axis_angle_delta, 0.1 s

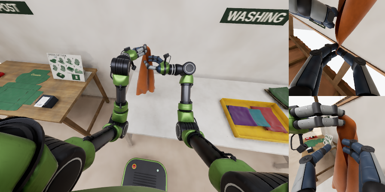R 662 64 508, 53 85 0, 85 -53 0, 27, tips 0 -23 146, 12 21 146, -12 22 146. L 692 96 570, 82 -57 0, 55 79 -26, 0, tips 0 7 146, 12 -4 148, -12 -4 148. Base. Head 8 52. Camera 110 11 861, 61 9 -79, 14 -99 0

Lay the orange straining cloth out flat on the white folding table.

right position: 0.7 0.8 0.1; gripper: 2.2; thumb: 0.0 0.2 -0.1; index: 0.0 -0.1 -0.1; middle: 0.0 -0.2 -0.1
left position: 0.0 0.0 0.0; thumb: 0.0 -0.9 -0.4; index: 0.0 0.8 -0.4; middle: 0.0 0.8 -0.4
base: 0.0 0.0 0.0
